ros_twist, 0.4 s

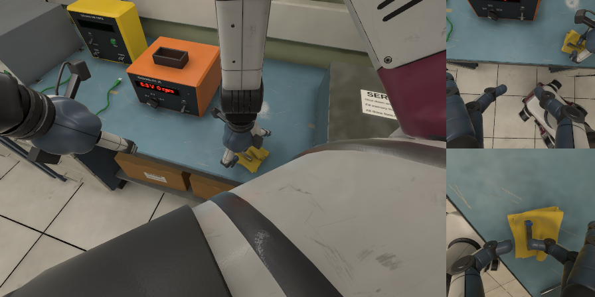R 384 -218 29, 5 -10 -99, 38 -92 11, 23, tips 0 -21 129, 23 102 130, 0 19 130, -23 102 129. L 427 46 192, 29 -32 -90, -72 -69 1, 45, tips 0 32 145, 23 -103 129, 0 -31 147, -23 -100 131. Camera 125 -33 505, 52 -26 -82, -45 -89 0

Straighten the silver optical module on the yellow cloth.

right_twist: {linear: {x: 0.016, y: -0.036, z: 0.141}, angular: {x: 0.00, y: 0.00, z: 0.00}}
right_gripper: {position: 0.023}
right_thumb: {thumb_x: 0.000, thumb_y: 0.000, thumb_z: 0.000}
right_index: {index_x: 0.000, index_y: 0.000, index_z: 0.000}
right_middle: {middle_x: 0.000, middle_y: 0.000, middle_z: 0.000}
right_ring: {ring_x: 0.000, ring_y: 0.000, ring_z: 0.000}
left_twist: {linear: {x: 0.000, y: 0.000, z: 0.000}, angular: {x: 0.00, y: 0.00, z: 0.00}}
left_gripper: {position: 0.045}
left_thumb: {thumb_x: 0.000, thumb_y: 0.000, thumb_z: 0.000}
left_index: {index_x: 0.000, index_y: 0.000, index_z: 0.000}
left_middle: {middle_x: 0.000, middle_y: 0.000, middle_z: 0.000}
left_ring: {ring_x: 0.000, ring_y: 0.000, ring_z: 0.000}
